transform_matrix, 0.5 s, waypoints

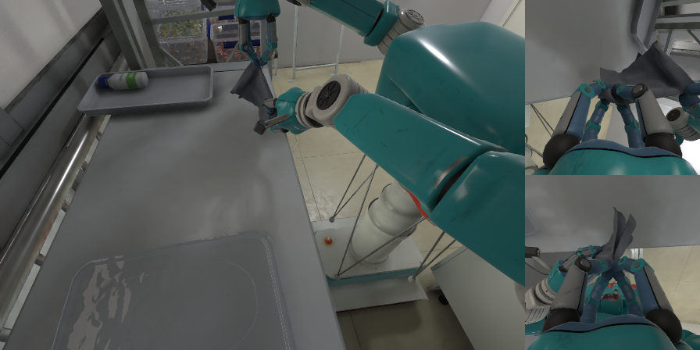R 473 -86 1095, -2 20 -98, -81 -58 -10, 3, tips 0 -9 121, 7 0 120, 0 7 120, -4 0 119. L 450 -30 1006, 35 -76 -55, 80 -7 59, 3, tips 0 9 123, 10 0 123, 0 -7 123, -8 0 123. Camera 523 410 1328, -6 -64 -77, -99 12 -2
right matrix: 0.589 -0.808 -0.016 0.473 -0.790 -0.580 0.200 -0.086 -0.171 -0.105 -0.980 1.095; gripper: 0.003; thumb: 0.000 -0.009 0.121; index: 0.007 0.000 0.120; middle: 0.000 0.007 0.120; ring: -0.004 0.000 0.119
left matrix: 0.486 0.802 0.347 0.450 0.650 -0.066 -0.757 -0.030 -0.585 0.593 -0.553 1.006; gripper: 0.003; thumb: 0.000 0.009 0.123; index: 0.010 0.000 0.123; middle: 0.000 -0.007 0.123; ring: -0.008 0.000 0.123

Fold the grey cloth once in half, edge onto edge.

right matrix: 0.317 -0.948 -0.002 0.464 -0.932 -0.312 0.186 -0.076 -0.177 -0.057 -0.983 1.090; gripper: 0.000; thumb: 0.000 0.001 0.115; index: -0.008 0.000 0.110; middle: 0.000 -0.008 0.110; ring: 0.008 0.000 0.111
left matrix: 0.523 0.811 0.262 0.448 0.695 -0.228 -0.682 -0.007 -0.493 0.539 -0.683 1.016; gripper: 0.000; thumb: 0.000 0.000 0.118; index: -0.003 0.000 0.116; middle: 0.000 0.007 0.115; ring: 0.007 0.000 0.115
